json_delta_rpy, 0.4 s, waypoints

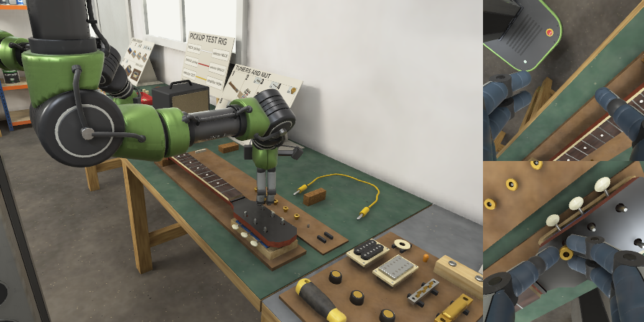R 436 -140 89, 2 -2 -100, -45 -89 1, 7, tips 0 -13 145, 12 12 146, -12 11 146. L 222 187 150, 1 0 -100, 79 62 0, 65, tips 0 42 145, 12 -41 147, -12 -41 147. Base. Camera 13 -708 505, 49 77 -42, 85 -53 2

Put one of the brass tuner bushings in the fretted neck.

{"right": {"position": {"x": -0.3, "y": 0.6, "z": -9.0}, "grip": 0.04, "thumb": {"thumb_x": 0.0, "thumb_y": 1.2, "thumb_z": -0.3}, "index": {"index_x": 0.0, "index_y": -0.9, "index_z": -0.3}, "middle": {"middle_x": 0.0, "middle_y": -0.7, "middle_z": -0.2}}, "left": {"grip": 0.53, "thumb": {"thumb_x": 0.0, "thumb_y": 0.3, "thumb_z": 0.0}, "index": {"index_x": 0.0, "index_y": -0.8, "index_z": 0.0}, "middle": {"middle_x": 0.0, "middle_y": -0.4, "middle_z": 0.0}}}
